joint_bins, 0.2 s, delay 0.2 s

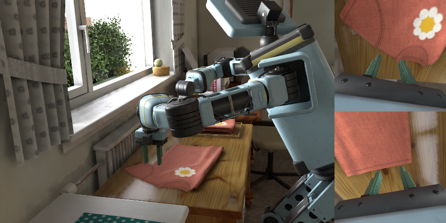R joints 113 34 -100 101 84 -79 -20, 498 -144 89, 0 0 -100, 100 -3 0, 45. L joints 105 47 -88 100 80 -84 -39, 517 244 90, 0 -1 -100, -100 5 -1, 45. Torso joints 395. Base. Camera 37 1337 586, 34 -91 -25, -94 -34 -5

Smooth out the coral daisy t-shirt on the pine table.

121 126 126 121 122 133 126 103 121 126 126 123 123 135 126 105 128 128 128 128
